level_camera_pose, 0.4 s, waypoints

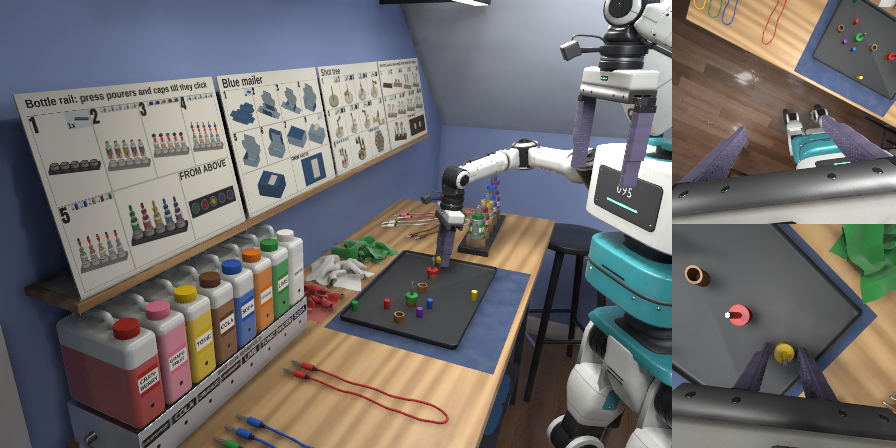R 326 635 1438, -8 100 0, -10 0 100, 46. L 456 210 855, 0 100 0, -12 0 99, 128. Base. Camera 1548, 0 34 94, 100 0 0
R581659609492600500490500600046 L614553464500600500488500599128 B500500500

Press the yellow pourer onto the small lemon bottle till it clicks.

R581659610491600500490500600021
